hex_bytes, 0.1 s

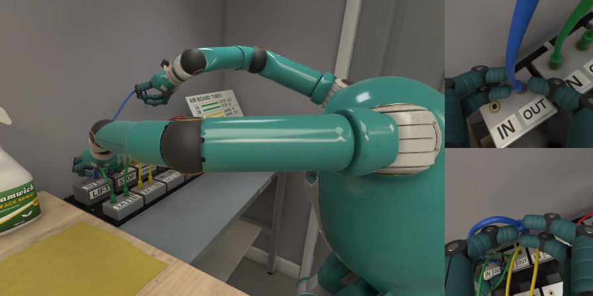R -253 128 831, -74 54 41, 64 36 68, 1, tips 0 -9 129, 12 12 132, -12 6 130. L -380 338 701, -46 70 54, 88 27 40, 18, tips 0 18 130, 12 -17 130, -12 -16 131. Base. Camera 1262, 1 33 94, 100 -3 0

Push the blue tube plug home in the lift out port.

800800800800800800FFF8008008008008008008008008008107F07AB800800800D5B8008008008008287FC800800800800800800
